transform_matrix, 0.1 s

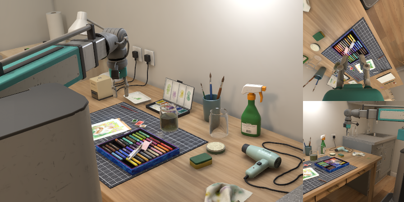R 325 -521 317, 0 0 -100, 57 82 -1, 26. Camera -814 169 826, 75 -54 -38, -61 -79 -7
matrix: -0.822 0.569 -0.005 0.325 0.569 0.822 -0.005 -0.521 0.001 -0.007 -1.000 0.317; gripper: 0.026

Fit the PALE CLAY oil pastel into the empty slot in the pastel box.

matrix: -0.753 0.658 -0.001 0.376 0.658 0.753 0.004 -0.512 0.003 0.002 -1.000 0.317
